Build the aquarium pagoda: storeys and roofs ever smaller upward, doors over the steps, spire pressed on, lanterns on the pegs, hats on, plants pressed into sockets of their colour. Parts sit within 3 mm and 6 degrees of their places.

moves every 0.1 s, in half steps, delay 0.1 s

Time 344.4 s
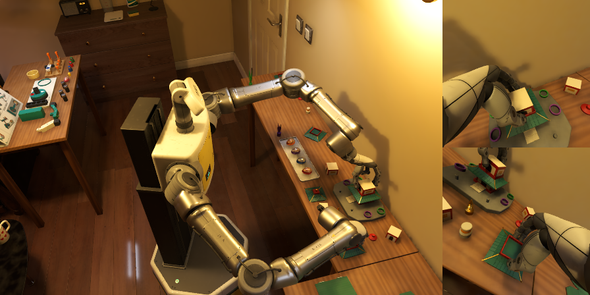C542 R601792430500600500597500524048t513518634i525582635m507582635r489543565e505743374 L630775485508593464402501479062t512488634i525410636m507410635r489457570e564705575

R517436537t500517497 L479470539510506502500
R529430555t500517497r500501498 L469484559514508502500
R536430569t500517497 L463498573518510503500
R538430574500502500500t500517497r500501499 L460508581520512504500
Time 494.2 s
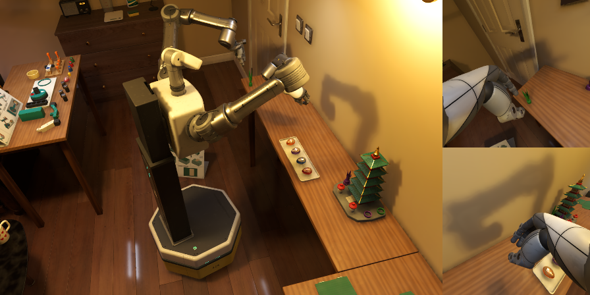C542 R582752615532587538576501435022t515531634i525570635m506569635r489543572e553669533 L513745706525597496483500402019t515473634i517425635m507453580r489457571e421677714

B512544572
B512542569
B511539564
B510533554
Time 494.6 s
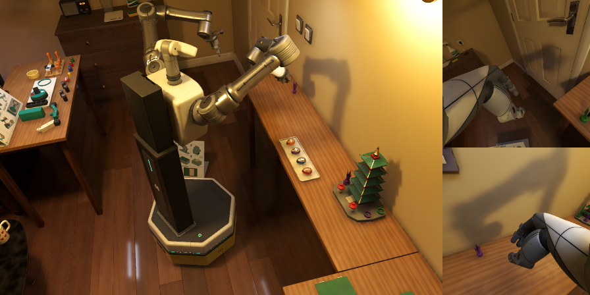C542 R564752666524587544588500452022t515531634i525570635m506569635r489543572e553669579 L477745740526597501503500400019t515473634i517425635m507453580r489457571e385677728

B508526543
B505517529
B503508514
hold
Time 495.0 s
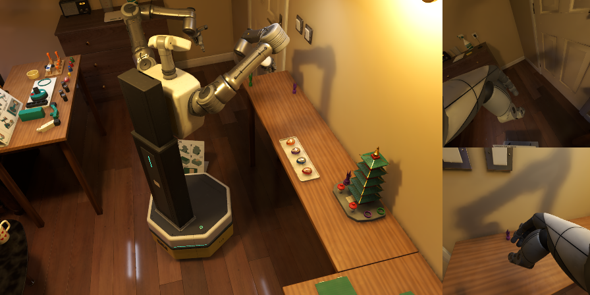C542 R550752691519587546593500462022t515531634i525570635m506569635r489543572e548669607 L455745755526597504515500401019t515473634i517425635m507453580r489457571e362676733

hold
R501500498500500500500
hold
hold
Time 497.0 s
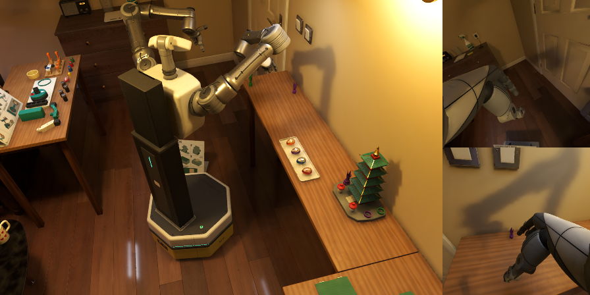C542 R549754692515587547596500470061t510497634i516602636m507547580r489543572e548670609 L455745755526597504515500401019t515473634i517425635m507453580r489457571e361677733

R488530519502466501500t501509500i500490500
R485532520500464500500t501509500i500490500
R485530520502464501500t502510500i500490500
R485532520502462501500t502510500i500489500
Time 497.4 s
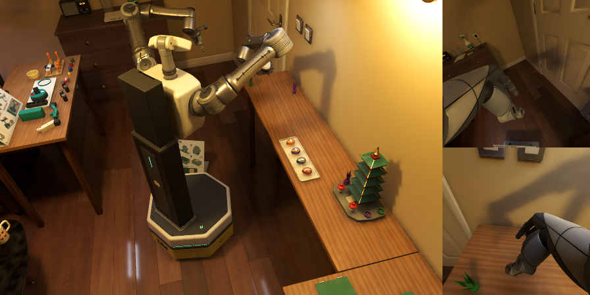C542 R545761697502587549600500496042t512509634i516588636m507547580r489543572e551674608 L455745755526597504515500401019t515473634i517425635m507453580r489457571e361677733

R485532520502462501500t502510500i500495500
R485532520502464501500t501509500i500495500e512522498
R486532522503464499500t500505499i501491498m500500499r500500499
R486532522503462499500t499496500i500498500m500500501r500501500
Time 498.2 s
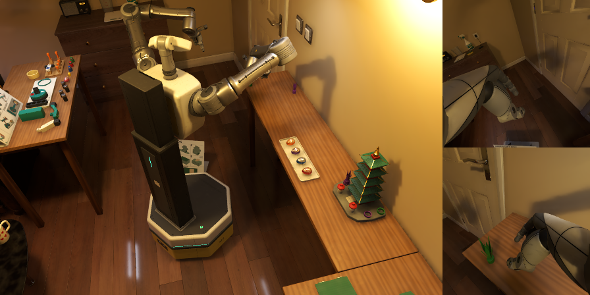C542 R538776708476587544588500548025t514521634i516578636m507547580r489544571e557684607 L455745755526597504515500401019t515473634i517425635m507453580r489457571e361677733

R484532524500474500500i500503500m500500501
R483532525502484501500m500500501r500500501
R487522516502492501500
hold
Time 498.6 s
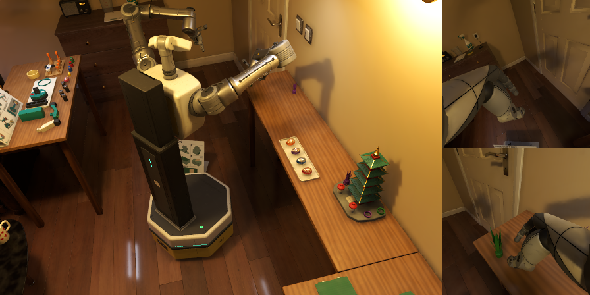C542 R534783713469587539578500562023t514523634i517578635m507547580r489543571e557689611 L455745755526597504515500401019t515473634i517425635m507453580r489457571e361677733

hold
hold
hold
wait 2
R494512510
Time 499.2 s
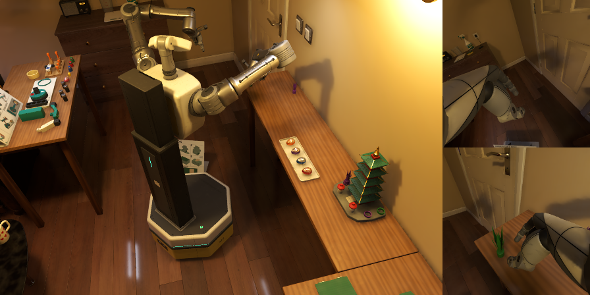C542 R534784713469587539578500562023t514523634i517578635m507547580r489544571e557690612 L455745755526597504515500401019t515473634i517425635m507453580r489457571e361677733

R486526522e491524537
R481536529e489530543
R480536528e489534541
R480530522
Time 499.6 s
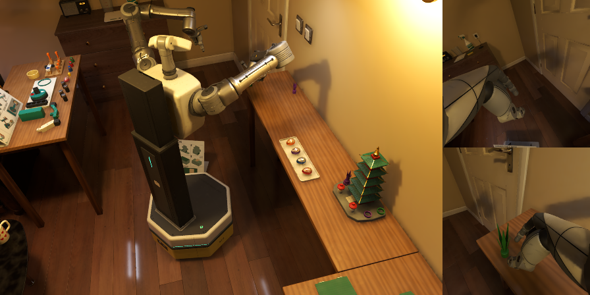C542 R531789718469587539578500563023t514523634i517578635m507547580r489544571e556694618 L455745755526597504515500401019t515473634i517425635m507453580r489457571e361677733

R485520515
R491512505
hold
hold
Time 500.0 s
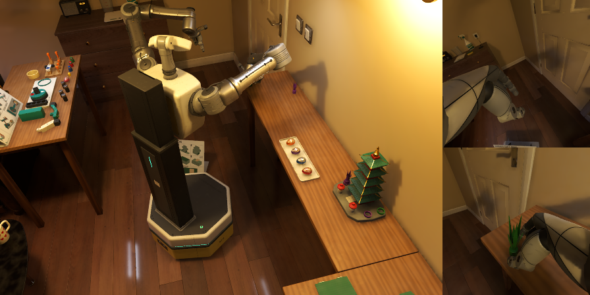C542 R528794722469587539578500562023t514523634i517578635m507547580r489544571e554699623 L455745755526597504515500401019t515473634i517425635m507453580r489457571e361676733

hold
Rt501504500i500498500
Rt501507500i499494500
Rt502510500i500491500
Rt502510500i500490500
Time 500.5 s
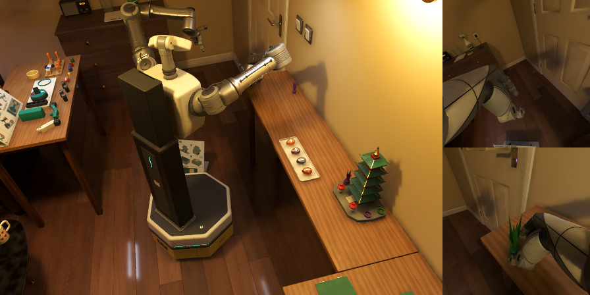C542 R528794722469587539578500562016t515528634i516574635m507547580r489544571e554699623 L455745755526597504515500401019t515473634i517425635m507453580r489457571e361676733

Rt502509500i501489500
Rt500503499i500496499
Rt501517493i503483493m500500497r500500497
Rt504532486i506469485
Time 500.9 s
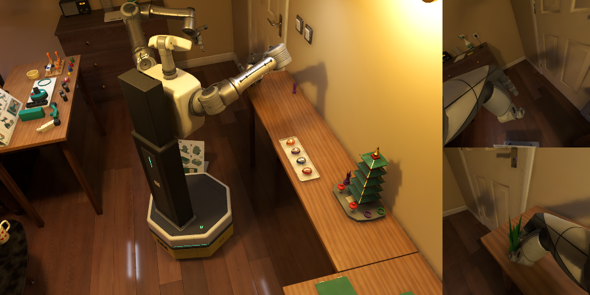C542 R528794722469587539578500562007t516534635i517568636m507547580r489544571e554699623 L455745755526597504515500401019t515473634i517425635m507453580r489457571e361676733

Rt505538481i507465481m500500496r500500497
Rt504537482m500500497r500500497
Rt504538482i507464481m500500497r500500497
Rt504537482m500500497r500500497
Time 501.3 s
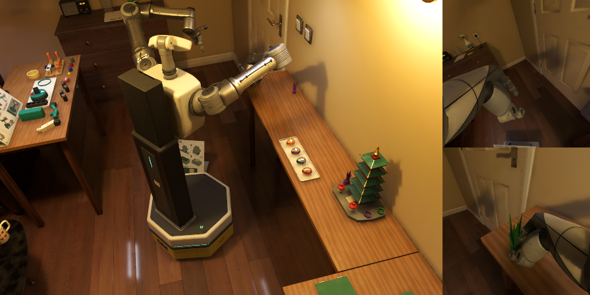C542 R528794722469587539578500562005t516536633i517567635m507547575r489544567e554699623 L455745755526597504515500401019t515473634i517425635m507453580r489457571e361676733

Rt504537482m500500497r500501497
Rt505538482m500500497r500501497
Rt505537482m500500497r500501497
Rt505537482m500500497
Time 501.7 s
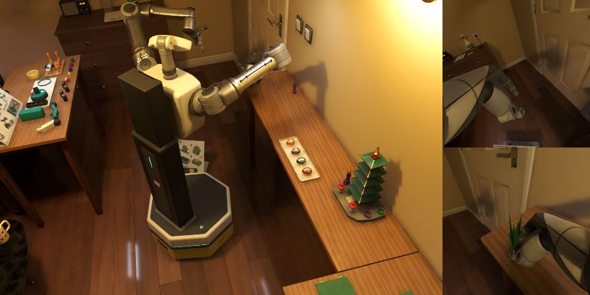C542 R528794722469587539578500562005t516536633i518566635m507547572r489545563e554699623 L455745755526597504515500401019t515473634i517425635m507453580r489457571e361676733

Rt505538482m500501497r500501498
Rt505538482
R501490498t505538482r500501499
R502476496t505537482m500501499
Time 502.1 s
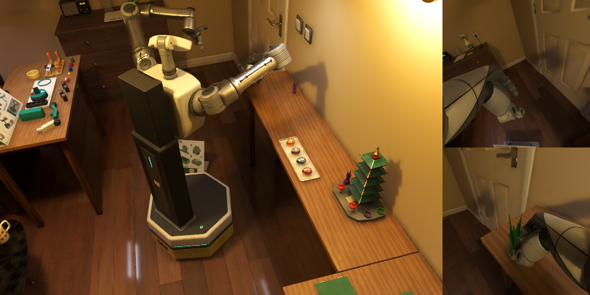C542 R528794722469587539578500562005t516536633i518567635m507548568r489546561e554699623 L455745755526597504515500401019t515473634i517425635m507453580r489457571e361676733

R503464488500502500500t505537482
R508456475500506500500t505537482
R515456465500510500500t505537482
R518464456499512502500t505537482
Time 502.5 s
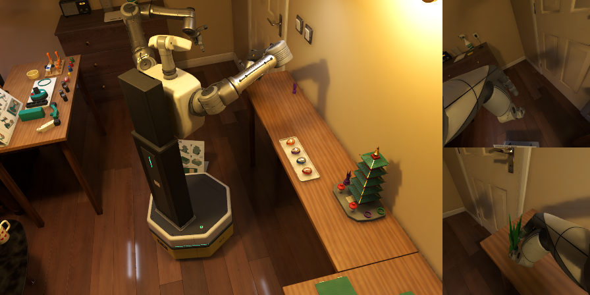C542 R530786719470587540580499560006t516536633i518566635m507549567r489546560e555694620 L455745755526597504515500401019t515473634i517425635m507453580r489457571e361676733

R519470454499512502500t505537482e508474464
R517476459500510500500t505537482e506478470
R510484472500506500500t505537482
R504492486t505537482
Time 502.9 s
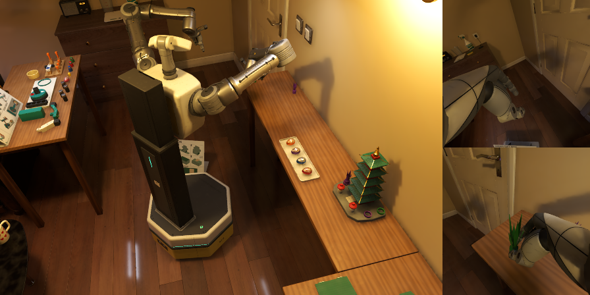C542 R533781711473586543584500554006t516536633i518566635m507549567r489546560e557688612 L455745755526597504515500401019t515473634i517425635m507453580r489457571e361677733

Rt505537482
Rt505537482
Rt505537482
Rt505537482
Rt505537482
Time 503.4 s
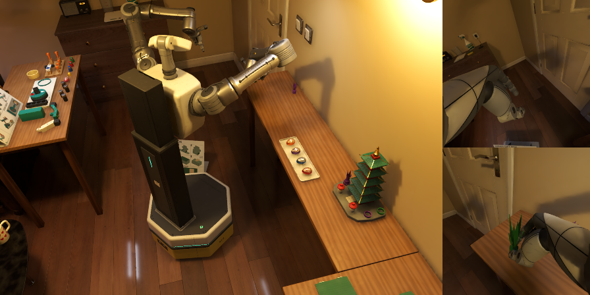C542 R534780709473586543585500553006t516536633i518566635m507549567r489546560e557688610 L455745755526597504515500401019t515473634i517425635m507453580r489457571e361677733

Rt505537482 B500497499
Rt505537482 B499488495
Rt505537482 B497476489
Rt505537482 B495464483
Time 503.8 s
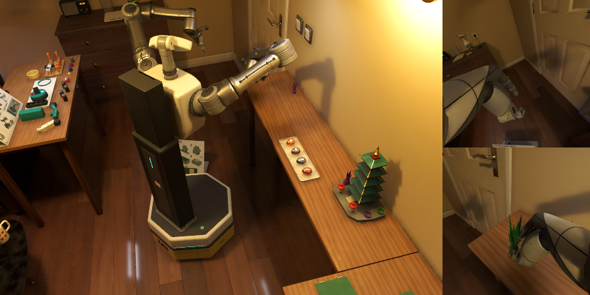C542 R536780706474587542585500552006t516536633i518566635m507549567r489546560e559688608 L458745753526597503514500401019t515473634i517425635m507453580r489457571e364677732

Rt505537482 B493453477
Rt505537482 B492445473
Rt505537482 B492440471
R498498499t505537482 B491438470
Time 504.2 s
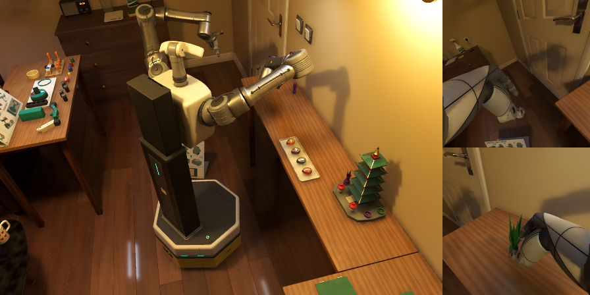C542 R558780680477586545589500546006t516536633i518566635m507549567r489546560e571688583 L483745731526597502506500400019t515473634i517425635m507453580r489457571e385676720

Rt505537482 B491438471
Rt505537482 B492441472
Rt505537482 B493448475
Rt505537482 B494456478
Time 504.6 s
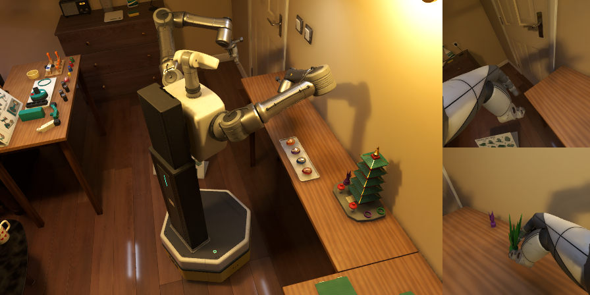C542 R581780646480586547593500538006t516536633i518566635m507549567r489546560e585688549 L511744704526597500498500400019t515473634i517425635m507453580r489457571e411677701

Rt505537482 B496467484
Rt505537482 B497480490
Rt505537482
Rt505537482
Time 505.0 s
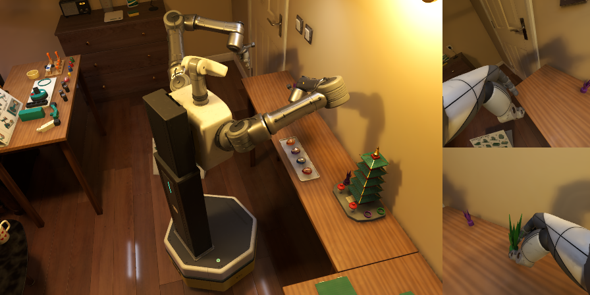C542 R591780629482586548594501534006t516536633i518566635m507549567r489546560e592688529 L523744690525597499494501400019t515473634i517425635m507453580r489457571e426677690

Rt505537482
Rt505537482
Rt505537482
Rt506537482
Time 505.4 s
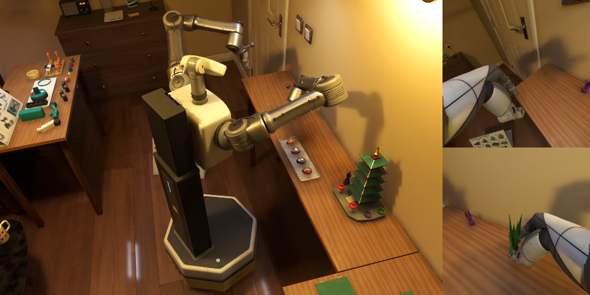C542 R590780631483586547594500534006t516536633i518566635m507549567r489546560e592688529 L522745691526597499494500400019t515473634i517425635m507453580r489457571e426677690

Rt506537482
Rt506537482
Rt506537482
Rt506537482
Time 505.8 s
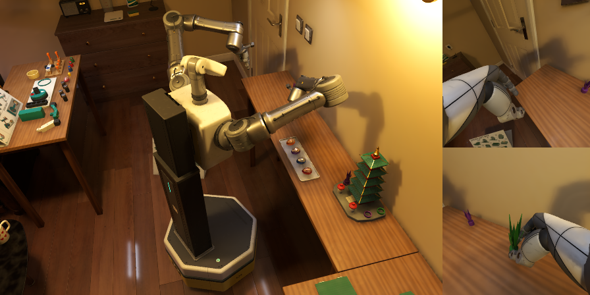C542 R590780631483586547594500534006t516536633i518566635m507549567r489546560e592688529 L522745691526597499494500400019t515473634i517425635m507453580r489457571e426677690

R499496491t506537482
R499490467499504502500t506537482
R501484440498506504500t506537482
R500478416500508506500t506537482
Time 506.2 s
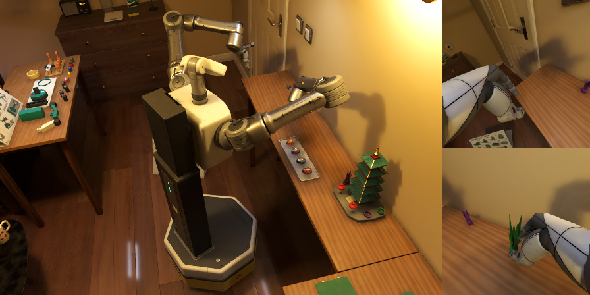C542 R590779628483586547594501533006t516536633i518566635m507549567r489546560e592687526 L522745691526597499494500400019t515473634i517425635m507453580r489457571e426677690

R499476402499510508500t506537482
R500474396496512509500t506537482e490472409
R501474394496512509500t506537482e483472404
R500474392496512509500t506537482e478478396
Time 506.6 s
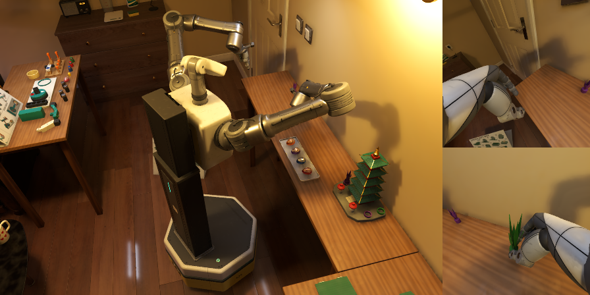C542 R590774606482586548597507525006t516536633i518566635m507549567r489546560e592682508 L522745691526597499494500400019t515473634i517425635m507453580r489457571e426677690

R500474392496512509500t506537482e472484389
R500472392496510509500t506537482e465490386
R500472392498510510500t506537482e457498380
R501474392498512510500t506537482
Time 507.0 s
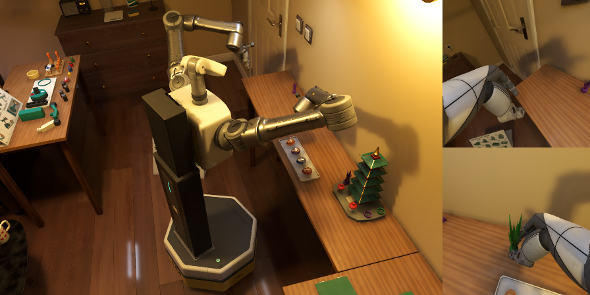C542 R591768583481586548598513516006t516536633i518566635m507549567r489546560e586679483 L522745691526597499494500400019t515473634i517425635m507453580r489457571e426677690

R501474392497512507500t506537482
R500472392497510507500t506537482
R500472392498510510500t506537482
R499474393500512511500t506537482
